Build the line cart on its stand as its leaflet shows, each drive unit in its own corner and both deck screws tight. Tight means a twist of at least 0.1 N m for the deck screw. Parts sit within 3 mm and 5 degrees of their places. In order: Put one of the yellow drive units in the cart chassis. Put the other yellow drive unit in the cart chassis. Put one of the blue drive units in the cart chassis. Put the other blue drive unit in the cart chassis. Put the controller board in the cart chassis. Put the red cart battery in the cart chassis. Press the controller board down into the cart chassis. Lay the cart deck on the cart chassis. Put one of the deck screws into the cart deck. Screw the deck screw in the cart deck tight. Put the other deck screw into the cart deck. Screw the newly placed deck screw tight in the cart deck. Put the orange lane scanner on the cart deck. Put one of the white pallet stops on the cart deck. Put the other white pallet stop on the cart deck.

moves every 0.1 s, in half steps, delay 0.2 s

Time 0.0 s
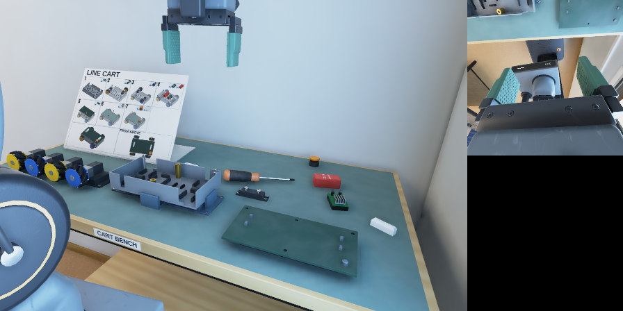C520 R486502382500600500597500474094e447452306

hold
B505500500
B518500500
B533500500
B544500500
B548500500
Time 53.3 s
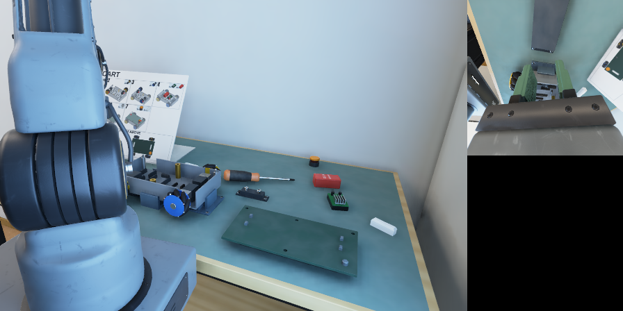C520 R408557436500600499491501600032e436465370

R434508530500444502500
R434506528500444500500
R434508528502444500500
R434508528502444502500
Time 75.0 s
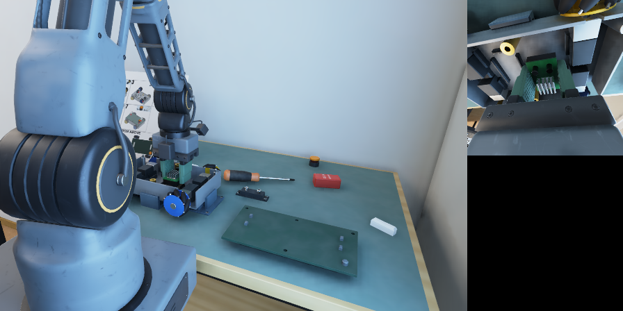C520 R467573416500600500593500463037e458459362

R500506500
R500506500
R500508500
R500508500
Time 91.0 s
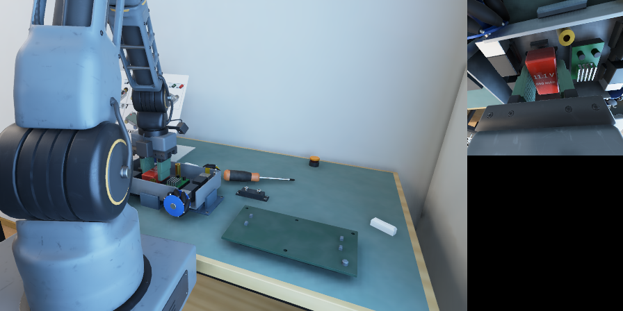C520 R453574422500600500593500462035e453460367

R500510500
R500508500
R500506500
hold
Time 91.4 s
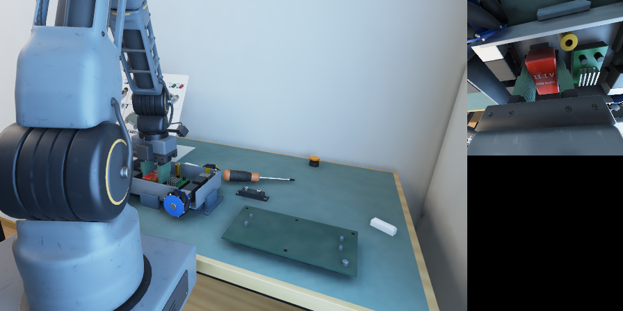C520 R453576422500600500593500462035e453460368

hold
R498508500
R498512500
R498514500
R498516500
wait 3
R500510500500500500514
R500502500500500500508
hold
hold
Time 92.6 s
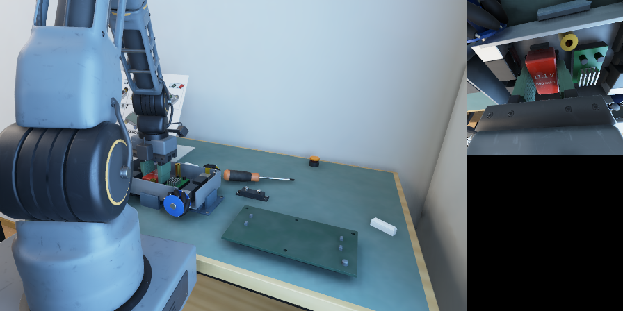C520 R453576422500600500593500462035e453461368

hold
R500500500
hold
hold
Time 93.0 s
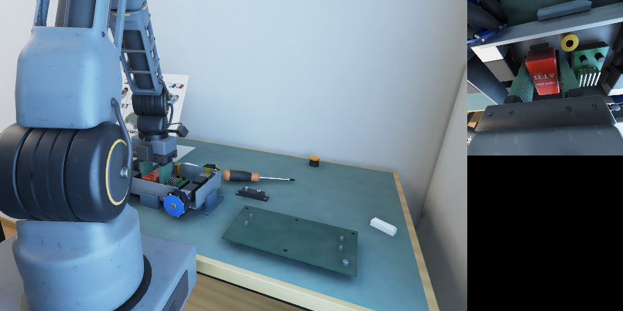C520 R453576422500600500593500462043e453461368

R500490500
R500478500
R502466498
R509464495
R523476491
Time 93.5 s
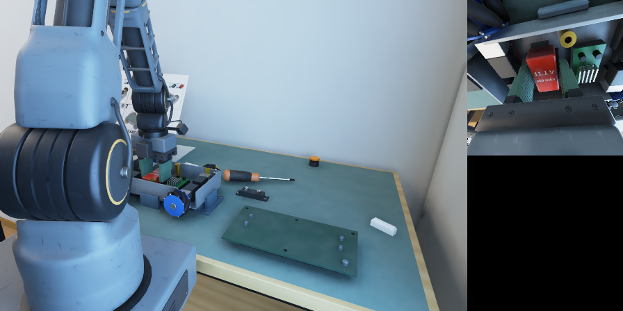C520 R453573422500600500593500462043e453459365

R536492487
R541500483
R541502483
R538506485
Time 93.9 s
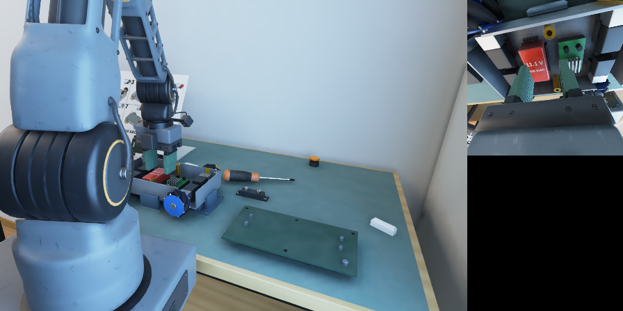C520 R459568420500600500593500462043e455457361

R532514486
R519520492
R506520499
R500514500
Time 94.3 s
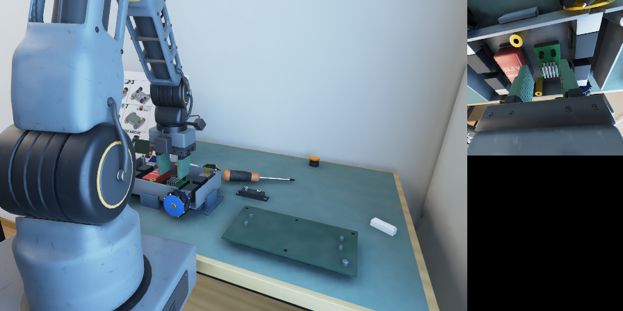C520 R466571416500600500593500462043e458457361

hold
hold
hold
R500508502
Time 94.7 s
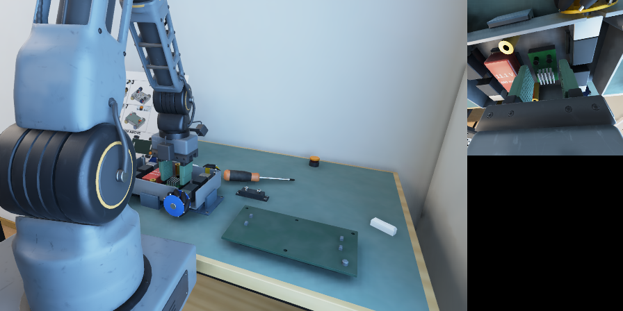C520 R466573416500600500593500462043e458458363

R500518502
R502522500
R502520500
R500512500
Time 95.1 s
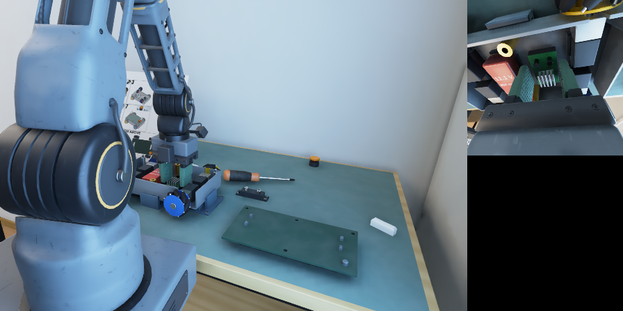C520 R466576416500600500593500462043e459459365

R500504500
hold
hold
R500500500500500500460
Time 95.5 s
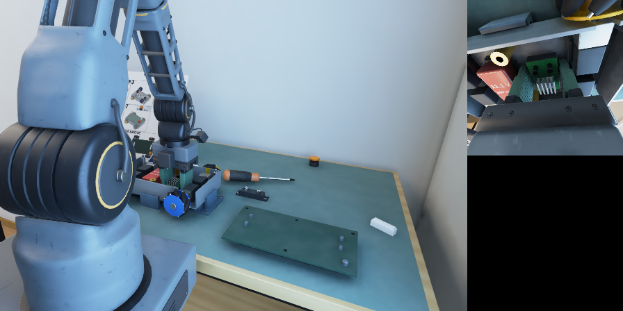C520 R467578416500600500593500462043e459460366

R500500500500500500460
R500500500500500500460
hold
R500500500500500500460
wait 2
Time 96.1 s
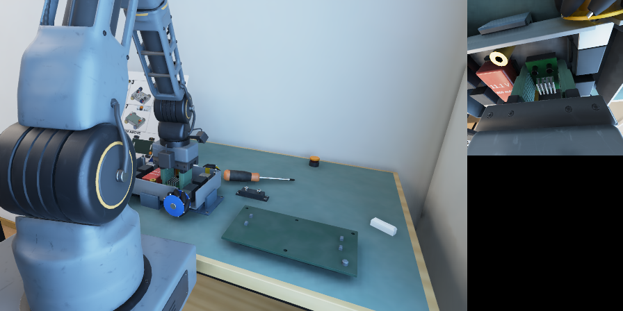C520 R467578416500600500593500462037e459460366

hold
R500494500
R500490500
R500488500
R500488500
hold
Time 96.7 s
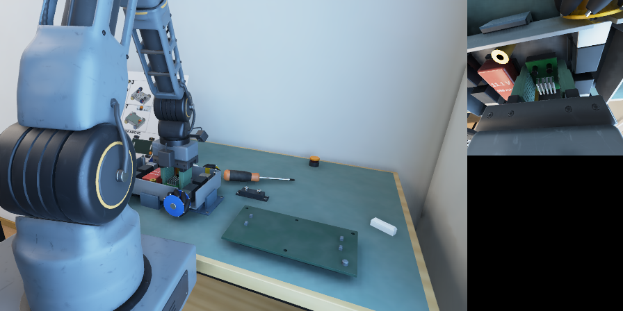C520 R466576416500600500593500462037e459459365

R500498500
hold
hold
R500502500
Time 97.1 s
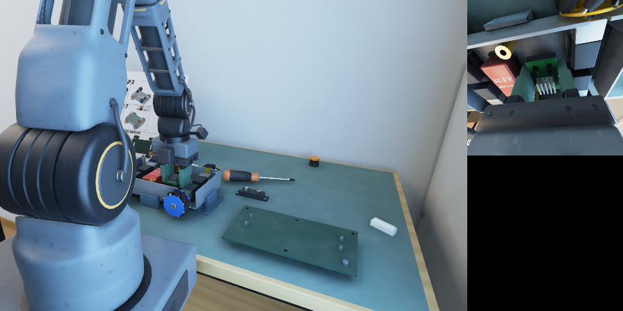C520 R466575416500600500593500462037e458459364

R500504500
R502506500
R502506500
R500504500
R500504500
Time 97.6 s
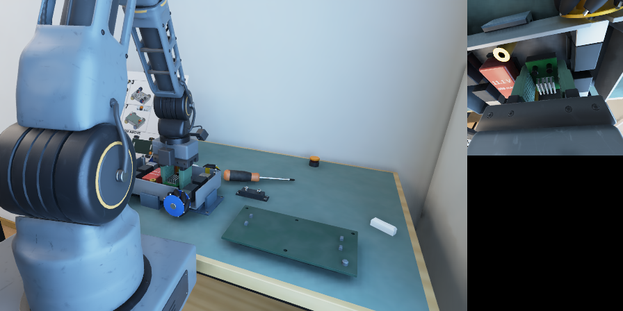C520 R467576416500600500593500462037e459459365

R500506500
R500506500
R500504500
R500504500
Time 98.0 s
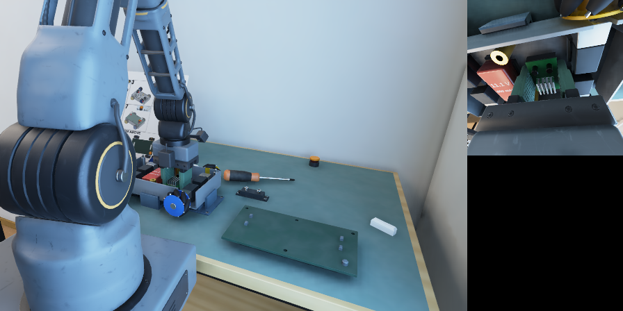C520 R467578416500600500593500462037e459460366

R500506500
R500508500
hold
hold
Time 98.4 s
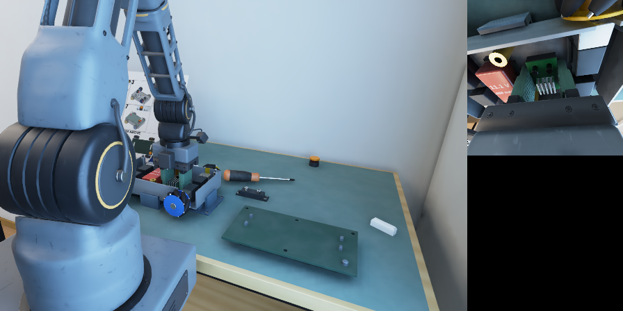C520 R467578416500600500593500462037e459460367

hold
R500504500500500500514
R500502500500500500506
hold
hold
R500500500
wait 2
